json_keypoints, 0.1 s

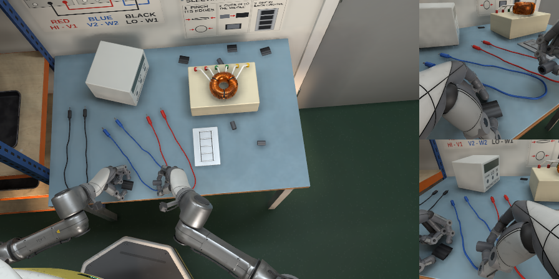R 442 -97 56, -11 60 -79, 98 18 0, 4, tips 17 36 122, 18 64 124, 7 49 67, -11 46 60. L 421 15 5, 2 -55 -83, -100 -4 0, 21, tips 15 -25 122, 17 -77 123, 7 -47 81, -11 -43 72. Base. Camera 223 -345 1382, 29 8 -95, 21 -98 -2
{"right": {"points": [455.3, -169.3, 151.3, 430.0, -99.3, 56.4, 453.5, -95.0, 56.4], "thumb": [17.4, 36.5, 122.0], "index": [18.5, 64.5, 123.8], "middle": [7.0, 48.8, 67.3], "ring": [-10.9, 46.3, 60.4]}, "left": {"points": [417.9, 81.3, 104.7, 400.3, 14.1, 4.7, 441.1, 15.8, 4.7], "thumb": [15.5, -24.8, 121.7], "index": [17.0, -76.9, 123.4], "middle": [6.6, -47.0, 80.7], "ring": [-11.1, -43.4, 71.7]}, "base": [0.0, 0.0, 0.000]}

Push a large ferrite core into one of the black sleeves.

{"right": {"points": [455.6, -169.1, 151.4, 432.2, -98.8, 56.6, 451.9, -95.1, 56.5], "thumb": [17.4, 44.5, 119.8], "index": [19.4, 56.7, 120.1], "middle": [7.0, 48.8, 67.2], "ring": [-10.9, 45.5, 60.9]}, "left": {"points": [418.0, 81.6, 104.1, 403.1, 14.7, 4.0, 438.5, 16.3, 4.0], "thumb": [16.5, -29.8, 121.7], "index": [18.0, -71.9, 123.4], "middle": [6.6, -47.1, 80.7], "ring": [-11.1, -43.4, 71.8]}}
